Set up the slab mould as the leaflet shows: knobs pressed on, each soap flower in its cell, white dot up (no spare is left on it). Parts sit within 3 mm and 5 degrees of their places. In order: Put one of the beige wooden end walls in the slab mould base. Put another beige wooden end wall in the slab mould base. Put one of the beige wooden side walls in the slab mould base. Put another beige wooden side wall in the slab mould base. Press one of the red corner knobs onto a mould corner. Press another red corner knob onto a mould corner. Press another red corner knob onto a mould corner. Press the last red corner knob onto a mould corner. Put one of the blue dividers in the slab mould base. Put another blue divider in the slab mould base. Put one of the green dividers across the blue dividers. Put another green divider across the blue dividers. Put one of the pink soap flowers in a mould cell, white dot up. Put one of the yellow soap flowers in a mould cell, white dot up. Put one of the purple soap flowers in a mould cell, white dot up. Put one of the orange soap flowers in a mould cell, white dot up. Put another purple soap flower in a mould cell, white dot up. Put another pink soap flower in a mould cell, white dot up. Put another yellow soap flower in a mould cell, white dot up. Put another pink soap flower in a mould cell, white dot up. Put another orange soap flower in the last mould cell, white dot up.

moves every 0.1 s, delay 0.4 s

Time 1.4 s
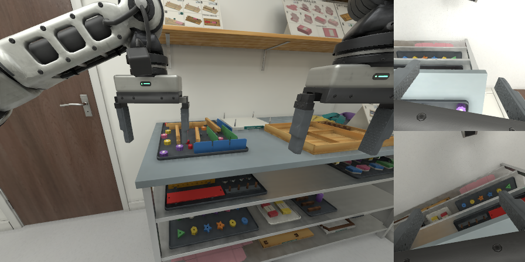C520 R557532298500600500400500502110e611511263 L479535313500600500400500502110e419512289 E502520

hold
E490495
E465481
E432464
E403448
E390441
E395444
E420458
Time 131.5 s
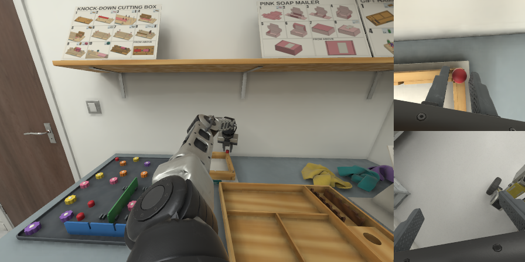C518 R570557163474588461416500554110e553509119 L547598435512592538595501468030e503539353 E580518

L467491480500496501500
L461498478500494500500e464557493
L458502478500493500500
L455502478500493501500
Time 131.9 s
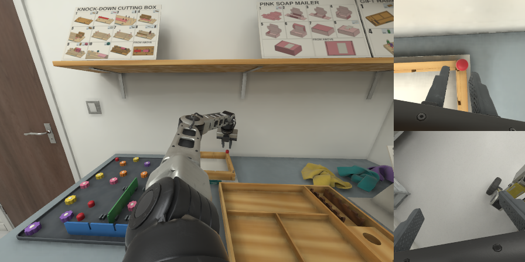C518 R570557163474588461416500554110e553509120 L542587430512591539595500469030e487542354 E580518

L456502477499493501500
L456501477499493501500
L456500477499493501500
L457500477499493501500
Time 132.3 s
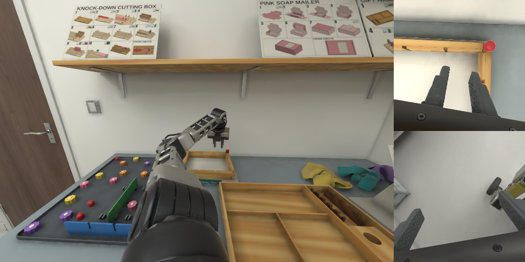C518 R570557163474588461416500554110e553508120 L526586421509591540598500478030e474565349 E580518

L458501477499494501500
L458501477499494501500
L458501477499494501500
L458501477499494501500
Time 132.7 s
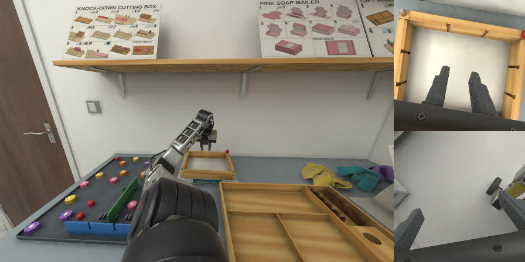C518 R570557163474588461416500554110e553508120 L507586411505591541599500489030e465577341 E580518

L457501476500493500500e474507477
L457501476500493500500e467500474
L457501477499494501500e464494472
L458501477499494501500e462489469
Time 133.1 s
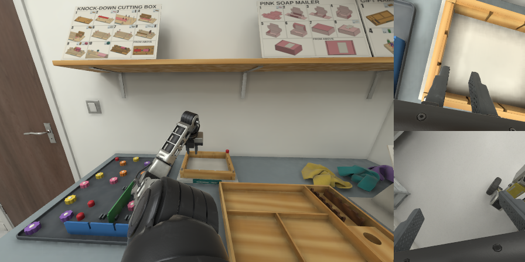C518 R570557163474588461416500554110e553508120 L489586401501591541600500498030e457585332 E580518

L458500477500494500500e466490466
L457500477500494500500e476497468
L458500478499493500500e485502471
L458501478499493500500e489504473
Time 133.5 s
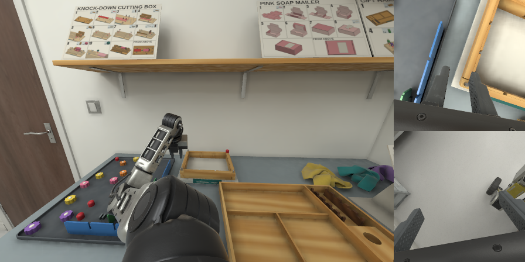C518 R570557163474588461416500554110e553508120 L470586390496591541600500509030e442583319 E580518

L458500478500494500500
L458500478500494500500
L458500478500493500500
L458501478500493500500
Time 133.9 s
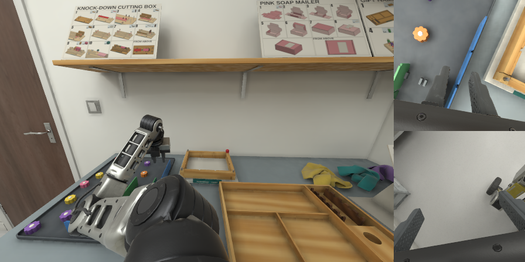C518 R570557163475588461416500554110e553508120 L449586379492591540598500520030e434583306 E580518

L458500478500493501500e495500476
L458500477500493501500e496500478
L458501477499494500500e496499478
L458501477500494500500
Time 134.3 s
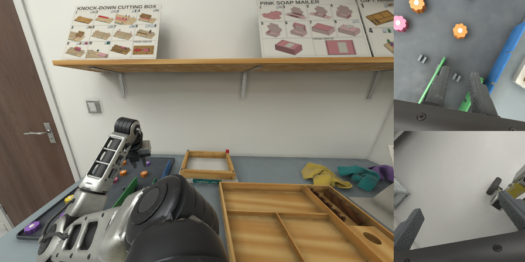C518 R570557163474588461416500554110e553508120 L433586370489591539596499528030e430584293 E580518

L459500477500493500500
L460503478500493500500
L462510480500494500500e501501483
L470520484500495501500e505508486
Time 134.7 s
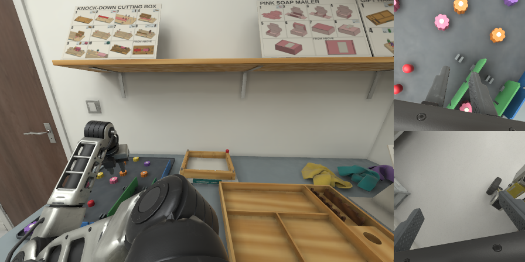C518 R570557163474588461416500554110e553508120 L415586360485591538593500537030e429583284 E580518

L484530492e508514489
L495532498e510515492
L500526501500500500500
L501517501
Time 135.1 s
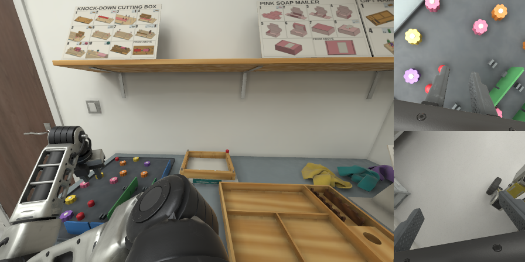C518 R570557163474588461416500554110e553509120 L398590350482591536589499546030e429584276 E580518

L501508500
L500501500
hold
hold
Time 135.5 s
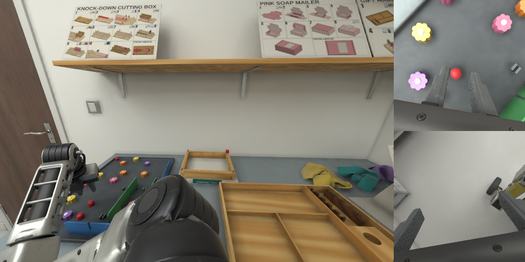C518 R570557163475588461416500554110e553508120 L395602349481591536588500547030e432589273 E580518

L500504500
L500510499
L500515499
L499517500
L499516500
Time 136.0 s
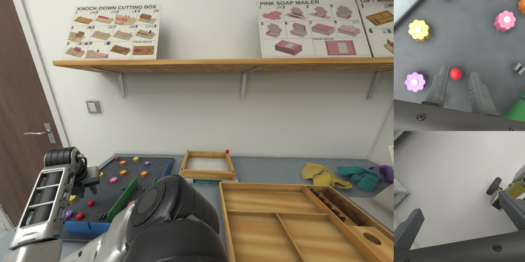C518 R570557163474588461416500554110e553509120 L395603349481591536588500547030e433589273 E580518

L500514500
L500512499
L500508499e504506500
L500504500
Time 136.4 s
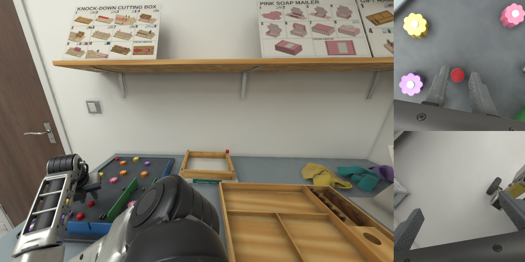C518 R570557163474588461416500554110e553509120 L395611349481591536588500547030e435592272 E580518

hold
L500500500
hold
L500500500500500500471
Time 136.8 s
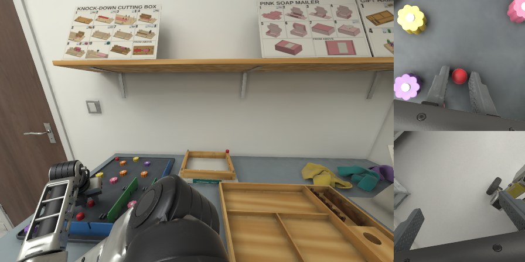C518 R570557163474588461416500554110e553508119 L395614349481591536588500547030e436594271 E580518

hold
hold
hold
hold
hold
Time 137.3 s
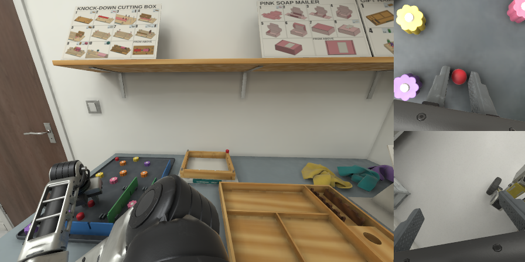C518 R570557163475588461416500554110e553508120 L395614349481591536588500547020e436594271 E580518

L500489499
L500476499
L500464500
L500457500e486481510
L500454501e485479512
L502455503e485477513
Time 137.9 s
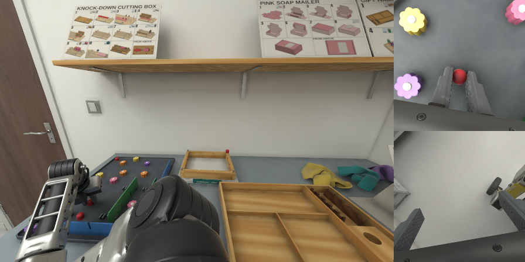C518 R570557163474588461416500554110e553508120 L395609349481591536588500547020e434592272 E580518

L510462510500501500500e488480516
L519471518500503500500e492485521
L526485526500505500500e497492524
L531496532500505500500e501498525
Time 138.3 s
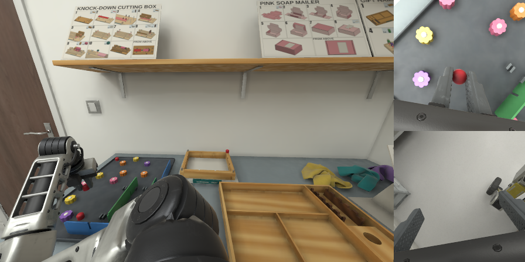C518 R570557163474588461416500554110e553508120 L395589349481591536588500547020e428582276 E580518

L534501534500505500500e503500526
L534501533500506500500e504500526
L534501532500506500500e505499527
L534501533500505500500e506498528
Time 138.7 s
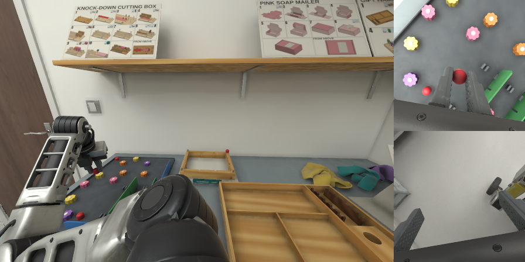C518 R570557163475588461416500554110e553508120 L406581360483591537591500542020e426578286 E580518

L534501533500505499500e507497528
L535500533501506499500e509496528
L535500533501506500500e510496529
L534501533500505500500
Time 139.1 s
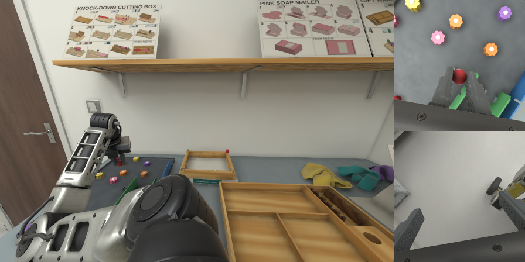C518 R570557163474588461416500554110e553508120 L421582375486591538594501534020e428578298 E580518

L534502532500505500500
L534501533501506500500
L534501533501506500500
L535501532500505500500
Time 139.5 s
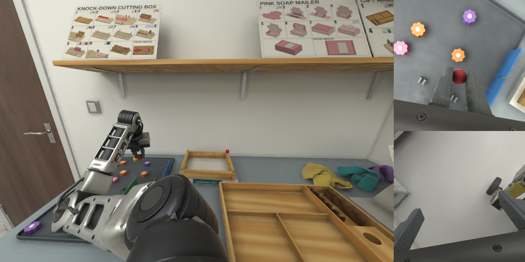C518 R570557163474588461416499554110e553508120 L436582389490592539597500526020e432575311 E580518

L534501532500505500500e521493529
L534501533501506500500e528498530
L534501533501506500500e528496528
L535500533500505500500
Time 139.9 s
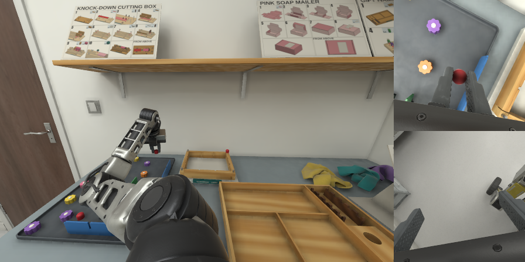C518 R570557163475588461416500554110e553508120 L451583404493592540598500518020e438571323 E580518

L534501532500505500500
L534502532501506500500e530489523
L534504533501506500500e532489522
L532506532501505500500
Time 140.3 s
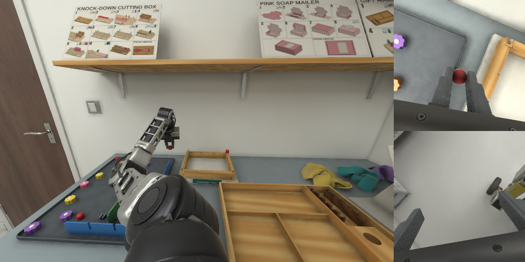C518 R570557163474588461416500554110e553508119 L466584419496592540600500510020e450568336 E580518

L523515526
L514523520501502499500
L507524514500501499500
L503519509
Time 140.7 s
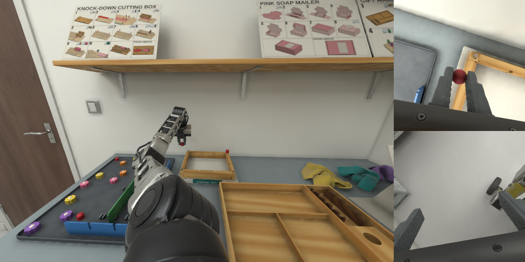C518 R570556163474588461416500554110e553508120 L482586434499591540600501501020e463561346 E580518

L501511504
hold
hold
hold
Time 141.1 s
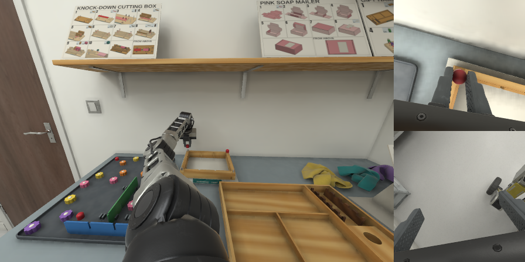C518 R570556163475588461416500554110e553508120 L484595440500591540600500500020e468559349 E580518

L500502500
L500504501
L500504501
L500503500
L500503500
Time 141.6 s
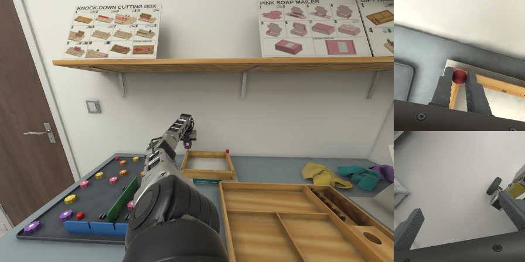C518 R570556163474588461416500554110e553508120 L485595440500591541600500500020e468559349 E580518

L500503500
L500503500
L500503500
L500503500
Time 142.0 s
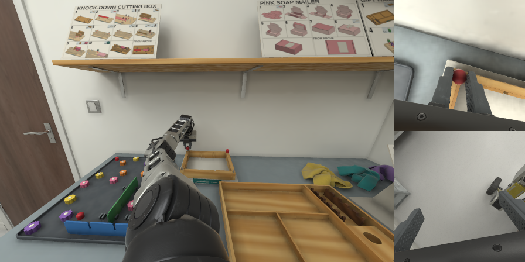C518 R570556163474588461416500554110e553508120 L485597440500591541600500500020e468559349 E580518

L499503500
L499502500
L500502500
L500503500
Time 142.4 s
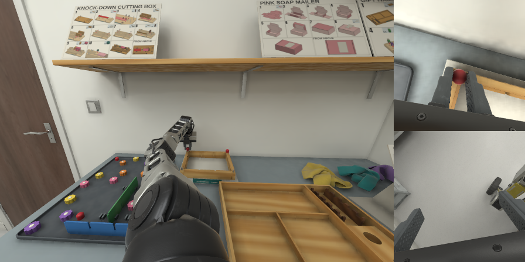C518 R570556163474588461416500554110e553508120 L485598440500591540600500500020e468560349 E580518

hold
L500503500
L500504500
L500505500
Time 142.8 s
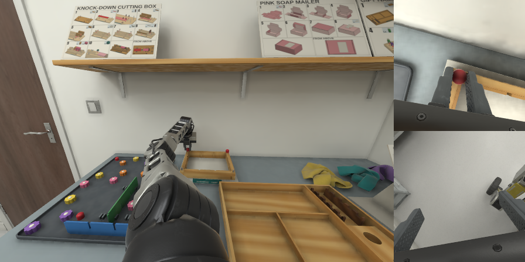C518 R570556163474588461416500554110e553508120 L485599440500591541600500500020e468560348 E580518

L500506500
L500507500
L499508500
hold
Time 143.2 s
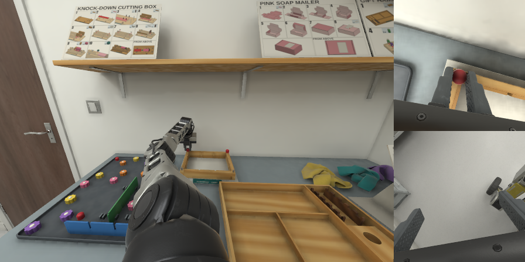C518 R570557163475588461416500554110e553508120 L485599440500591541600500500020e468560349 E580518

hold
L500506500
L500504500
L500503500
L500502500
L500501500
L500500500
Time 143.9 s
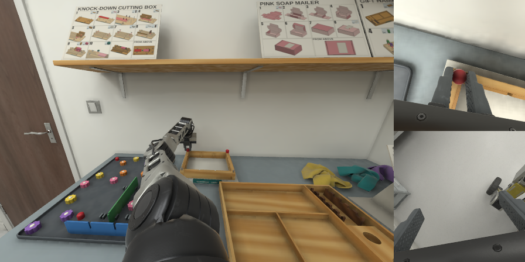C518 R570557163474588461416500554110e553508120 L485599440500591541600500500020e468560349 E580518

hold
L500499500
hold
hold
L500499500500500500514
L500499500500500500510
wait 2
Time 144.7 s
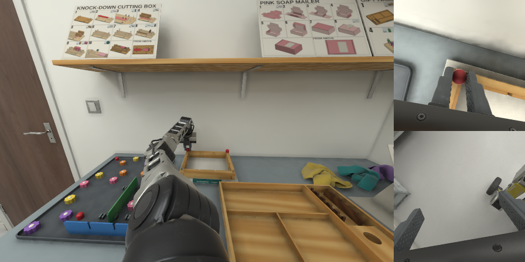C518 R570556163474588461416500554110e553508120 L484599440500591540600500500020e468560348 E580518

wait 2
L499490497
L497479493
L492473486500499500500
L486473479500498500500
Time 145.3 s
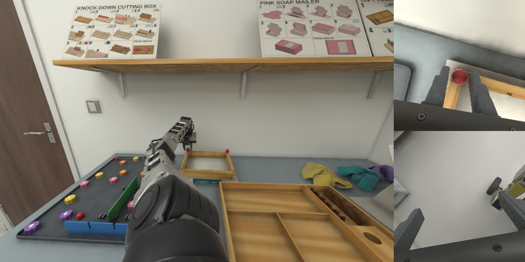C518 R570556163475588461416500554110e553508120 L484599440500591541600500500030e468560348 E580518

L478482473500496500500
L471492468500495500500
L469498466500495500500
L468500466499495501500
